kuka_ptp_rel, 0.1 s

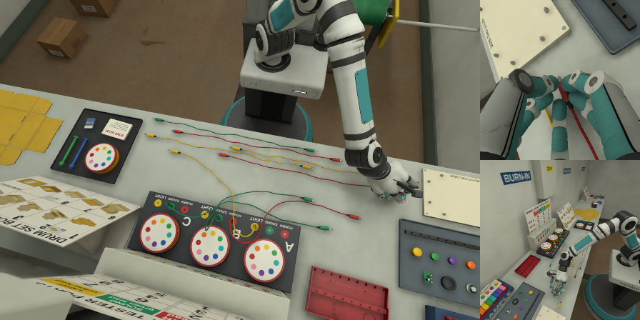R joints -35 28 103 66 40 76, 494 501 50, 2 71 -70, -2 -70 -71, 19, tips 0 -16 146, 15 -5 146, 12 15 148, -11 15 148, -15 -5 146. Torso joints 496. Base. Camera 808 116 819, -37 -15 -92, -24 97 -6

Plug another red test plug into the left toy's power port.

PTP_REL {A1 -0.06, A2 -0.72, A3 -0.71, A4 -2.53, A5 0.50, A6 0.74}
GRIP(4.4)
SET_ring({ring_x 0.5, ring_y -0.9, ring_z -1.4})
